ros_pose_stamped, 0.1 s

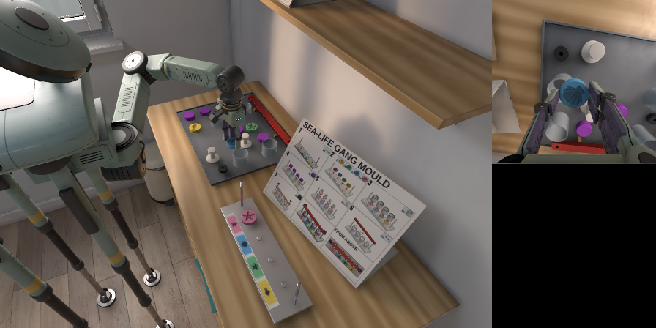R 600 44 108, 0 0 -100, -15 99 0, 49. Base. Camera 308 -754 853, 27 64 -72, 92 -40 -1
pose: {position: {x: 0.6002, y: 0.0443, z: 0.1081}, orientation: {x: -0.078, y: 0.997, z: 0.001, w: 0.001}}
gripper: {position: 0.0489}
base: {forward: 0.0000, left: 0.0000, turn_left: 0.000}

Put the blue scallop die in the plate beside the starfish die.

pose: {position: {x: 0.6084, y: -0.0095, z: 0.1191}, orientation: {x: -0.125, y: 0.992, z: 0.001, w: 0.001}}
gripper: {position: 0.0432}
